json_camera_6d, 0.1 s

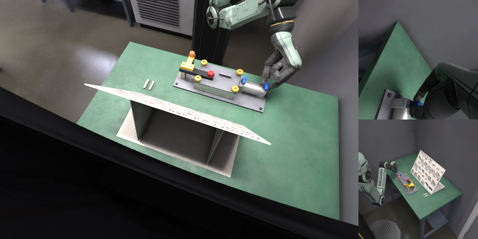R 321 -130 611, -35 70 62, 71 63 -32, 1, tips 20 41 148, 21 69 150, 9 54 76, -13 51 68. Base. Camera 1405, -1 -40 -92
{"arm": {"position": [0.321, -0.130, 0.611], "rotation": [0.617, -0.327, 0.716, 0.707, 0.630, -0.322], "gripper": 0.001, "thumb": [0.020, 0.041, 0.148], "index": [0.021, 0.069, 0.150], "middle": [0.009, 0.054, 0.076], "ring": [-0.013, 0.051, 0.068]}, "base": [0.000, 0.000, 0.000]}

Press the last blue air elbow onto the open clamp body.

{"arm": {"position": [0.320, -0.129, 0.614], "rotation": [0.617, -0.328, 0.715, 0.707, 0.631, -0.320], "gripper": 0.000, "thumb": [0.022, 0.061, 0.141], "index": [0.025, 0.049, 0.142], "middle": [0.008, 0.053, 0.076], "ring": [-0.013, 0.051, 0.067]}, "base": [0.000, 0.000, 0.000]}
